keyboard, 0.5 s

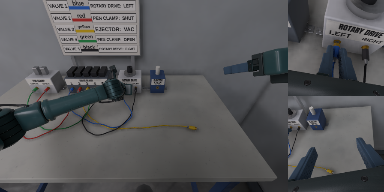R 271 166 338, -22 57 80, 96 -1 27, 75. L -104 386 544, 2 58 81, 100 0 -2, 12. Base. Head 0 38. Camera 1283, 0 62 79, 100 0 0

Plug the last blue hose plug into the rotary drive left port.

L> r1 w12 x12
